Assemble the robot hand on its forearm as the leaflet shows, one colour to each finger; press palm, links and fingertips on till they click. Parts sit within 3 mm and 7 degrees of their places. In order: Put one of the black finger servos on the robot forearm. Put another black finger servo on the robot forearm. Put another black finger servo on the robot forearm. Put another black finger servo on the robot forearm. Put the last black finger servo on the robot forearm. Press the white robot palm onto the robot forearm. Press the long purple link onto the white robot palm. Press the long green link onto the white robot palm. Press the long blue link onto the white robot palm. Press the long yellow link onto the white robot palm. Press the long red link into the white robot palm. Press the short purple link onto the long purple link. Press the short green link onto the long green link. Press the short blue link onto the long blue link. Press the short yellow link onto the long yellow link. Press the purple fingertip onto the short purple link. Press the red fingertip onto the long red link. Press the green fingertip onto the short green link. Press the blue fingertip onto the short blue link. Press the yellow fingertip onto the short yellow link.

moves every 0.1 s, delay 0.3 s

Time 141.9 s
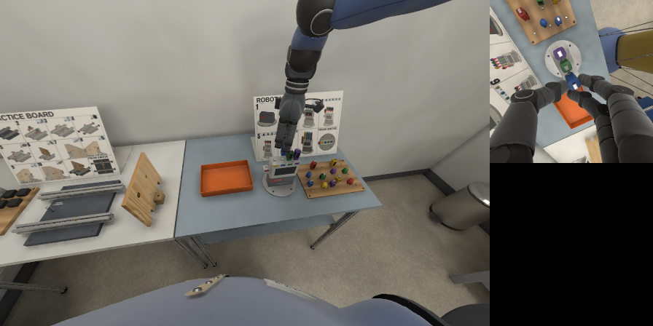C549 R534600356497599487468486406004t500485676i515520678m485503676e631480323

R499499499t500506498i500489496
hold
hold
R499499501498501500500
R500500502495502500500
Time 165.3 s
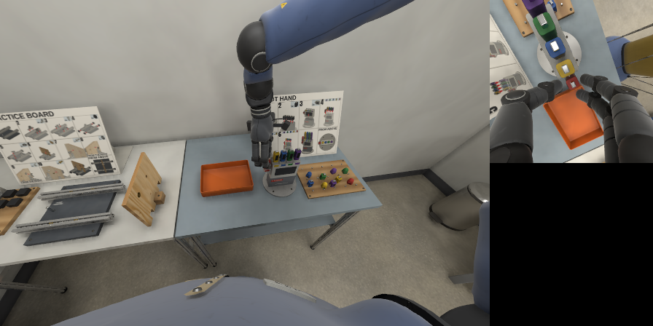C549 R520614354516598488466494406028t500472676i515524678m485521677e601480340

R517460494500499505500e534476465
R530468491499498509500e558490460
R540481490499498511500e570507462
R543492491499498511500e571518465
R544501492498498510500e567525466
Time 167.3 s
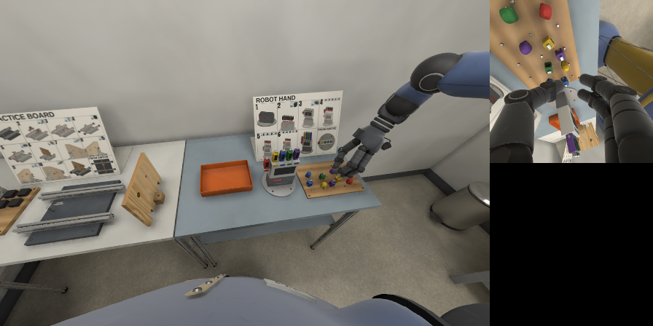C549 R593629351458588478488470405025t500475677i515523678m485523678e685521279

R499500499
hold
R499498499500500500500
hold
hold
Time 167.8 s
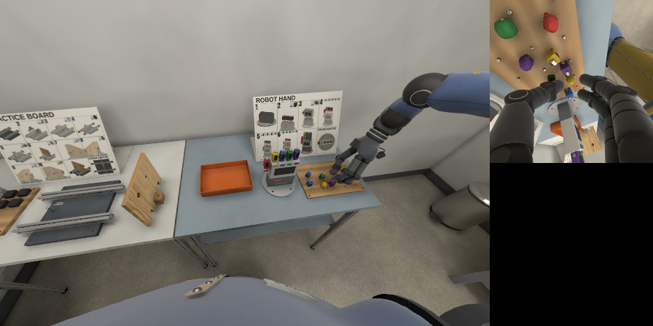C549 R594635351458588478488471405025t500475677i515523678m485523678e686526280

R498505500
R498511500e501514504
R498514500e503520503
R499515500500501500500
R499513500
R498510499e501511501
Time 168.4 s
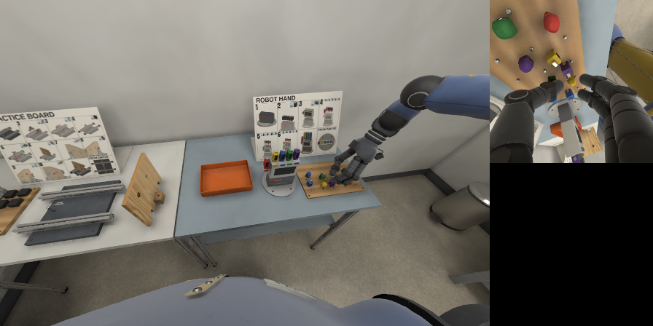C549 R594638351458588478489471405025t500475677i515523678m485523678e686528281

R498507498e502515500
R499504499e502512499
Re501505500
hold
Rt500505500i500495500
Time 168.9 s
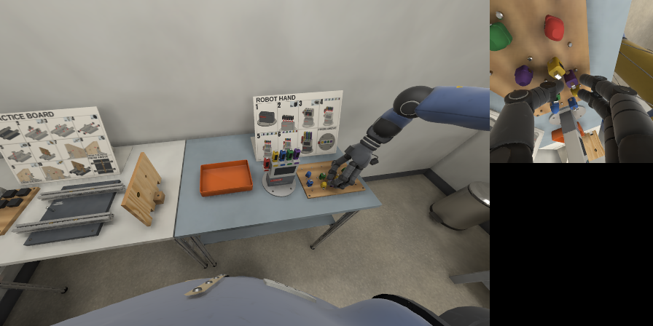C549 R593645351458588478488470405025t500475677i515523678m485523678e687535282

hold
Rt500505500i500495500
Rt500505500i500495500
Rt500505500i500495500
Rt500502499i500498499m500498500
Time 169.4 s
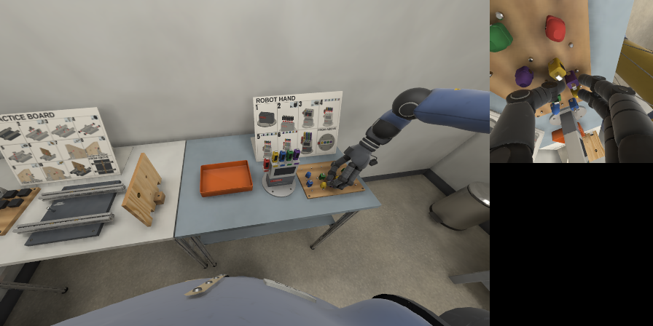C549 R593646352457588478488471405020t500479677i515520678m485523678e687537282

Rt500505498i500495498m500495499
Rt500508496i500493497m500493498
Ri500492497
Rt500509497i500491497m500495499
Rm500497499
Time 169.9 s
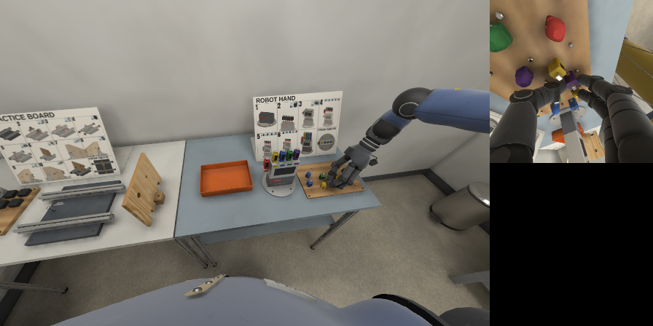C549 R593646352457588478488471405015t500482677i515518678m485520678e687537282

Ri500490496
Ri500489496m500498499
hold
hold
R499491499
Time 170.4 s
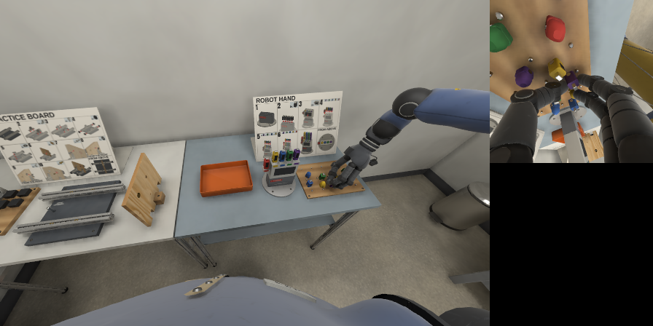C549 R593646352457588478488471405010t500484676i515519678m485514676e687537282

R497482500
R491472503500501499500
R485463507499502499500
R479458510499502499500e493482510
R474457510499503499500e491480512
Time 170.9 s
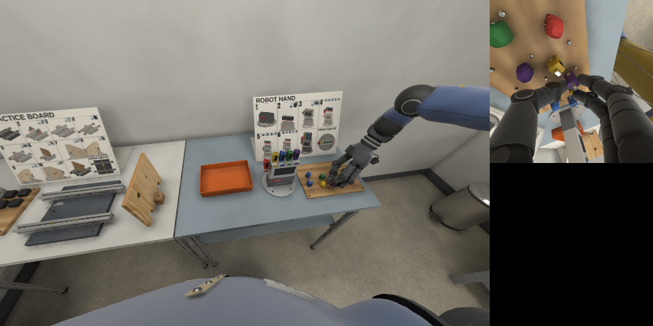C549 R593641352457588478487471405009t500484676i515519678m485513675e687535281

R470457509499503500500e489481514
R469459508499502500500
R467460508499502500500
R465462506499503500500
R464463504500503499500
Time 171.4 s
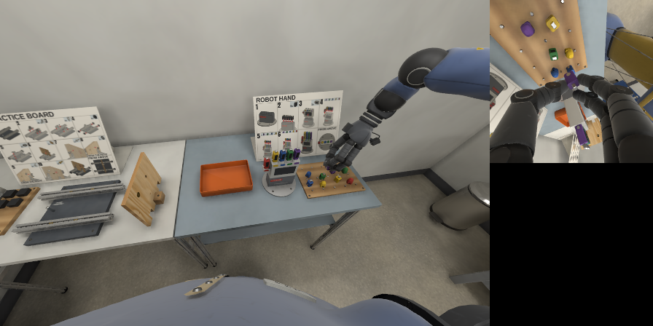C549 R580618357458588480482470406009t500484676i515519678m485513675e681523288

R462464503500503499500e486482516
R460467500499503500500e485483516
R461473498499503500500e487487515
R468485497499503500500e491493512
R476496496499503500500
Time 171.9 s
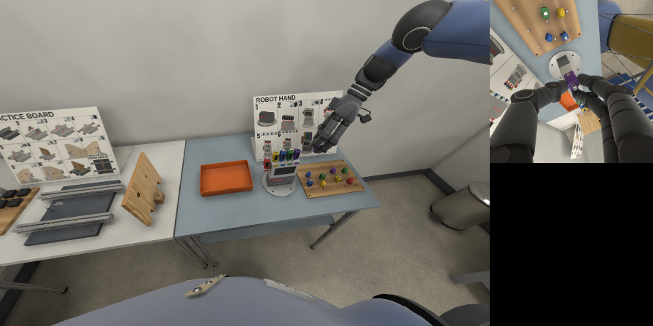C549 R560598360459589481476470408009t500484676i515519678m485513675e673513298

R487504496
R495506498500501501500
R498504499
hold
hold
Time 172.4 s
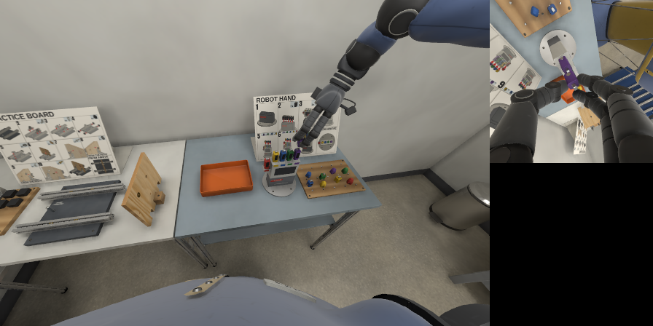C549 R548594359459589482472469409009t500484676i515519678m485513675e669511304

hold
R499499498501501500500
R499499498503503500500
R499500498503503500500
R499501498
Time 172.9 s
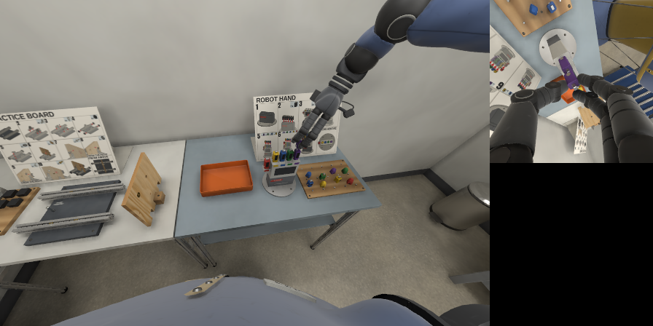C549 R547595359458589482471469409009t500484676i515519678m485513675e669512304

R498502499
R498503500
R499503499
R499503499
R499504499
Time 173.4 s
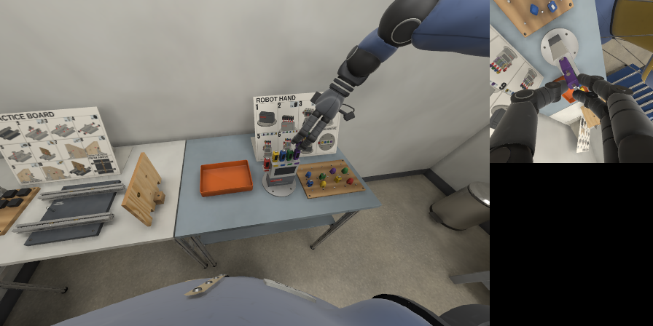C549 R547597359457589486469471410009t500484676i515519678m485513675e671513302

R499505499
R499504499
R498504499t500506498i500488496
R498504499
hold
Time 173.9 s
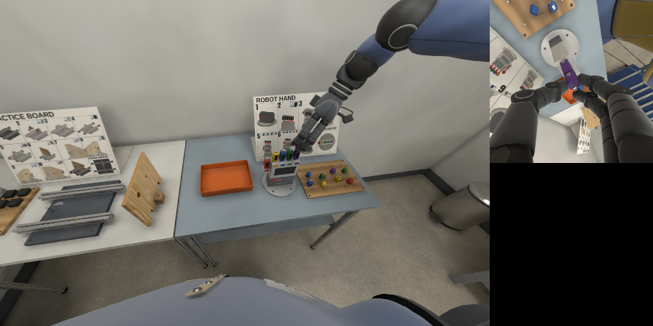C549 R547599359457589486469471409009t500485676i515519678m485513675e671514303

hold
R498500499t500504498i500491497
R498498499t500501499i500497499
Rt500499500i500501500m500501500
R498498499t500498500i500502500m500502500
Rt500497500i500503500m500504500
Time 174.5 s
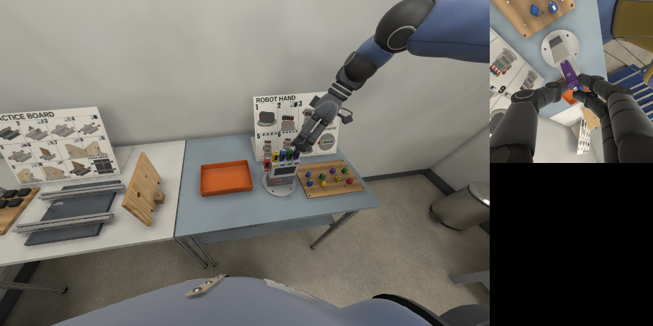C549 R548599359457589486469471409009t500485676i515519678m485513675e671515303

Rt500496500i500504500m500505500
Rm500502500
Rt500496500i500501500m500502501
R499497499t500496501i500499500m500503502
R499490499m500504502
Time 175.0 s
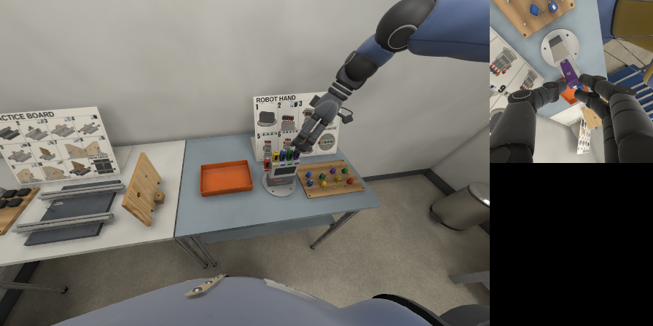C549 R547599359457589486469471409017t500480676i515523678m485517675e671515303

R499482499m500504502
R501476498500496500500t500499500e498487495
R505474499500491499500m500502501
R508483499500487499500
R510496499500483499500
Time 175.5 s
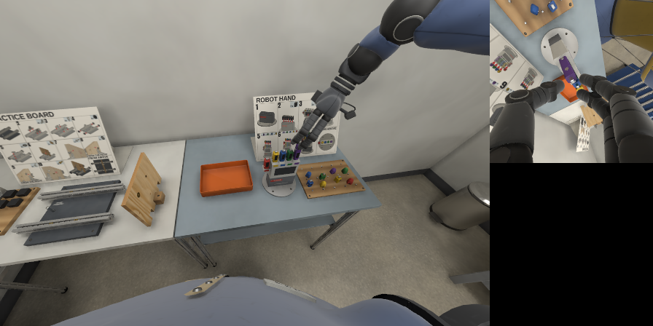C549 R548594359457589486470471409024t500476677i515523678m485521678e671513302

R513506499500482499500
R515511500501482499500
R516515499501481499500e489487508
R517518498500481498500e485477507
R518521498501482498500e485482508
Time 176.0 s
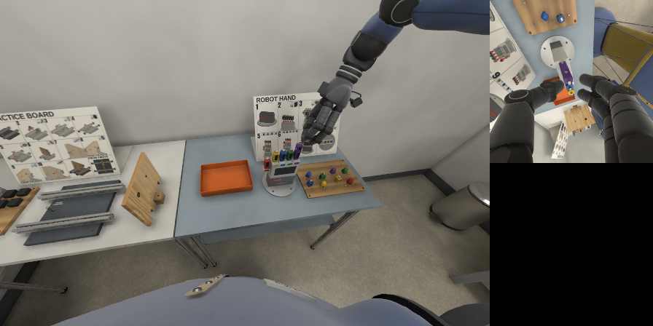C549 R554590358464590475496472404025t500476677i515523678m485522678e667506303

R519523499501482498500e488492510
R520526500501482499500e489497512
R520528500501481499500
R519528500502481498500
R518528499502482498500
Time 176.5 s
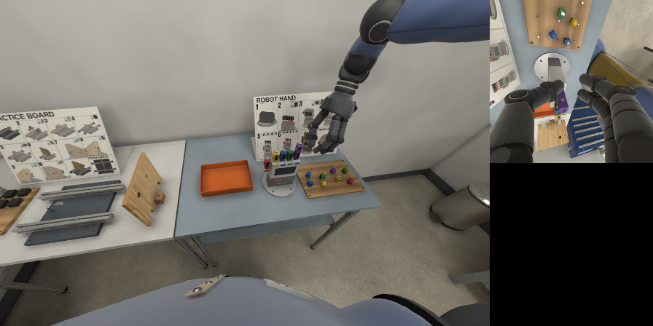C549 R567604358477590464533473410025t500476677i515523678m485522678e660499309

R518527499501482499500
R517527500501482499500
R515526500502482499500
R514525500502481499500e487500514
R512523500502482499500
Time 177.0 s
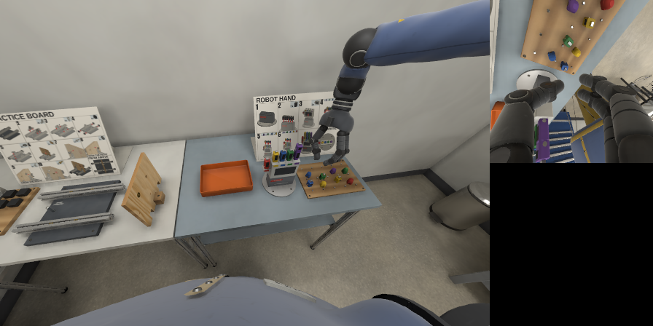C549 R578620358491591460562474426025t500476677i515523678m485522678e654500316

R510521500502484499500
R508518499502488499500
R505513500501492499500
R501506500
R499501499
